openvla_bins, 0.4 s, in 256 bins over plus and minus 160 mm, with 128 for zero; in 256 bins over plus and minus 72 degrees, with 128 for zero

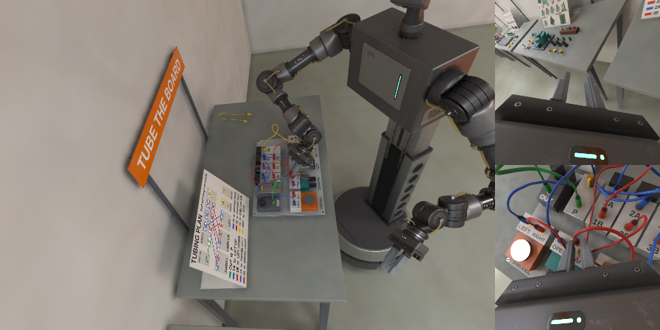R 210 36 1401, -36 82 44, -58 -57 58, 11. L 445 324 935, -58 81 7, -17 -20 96, 28. Base. Camera 2083, -18 -61 -77

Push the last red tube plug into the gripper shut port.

138 123 133 128 128 128 1 128 128 128 128 128 128 66 128 128 128
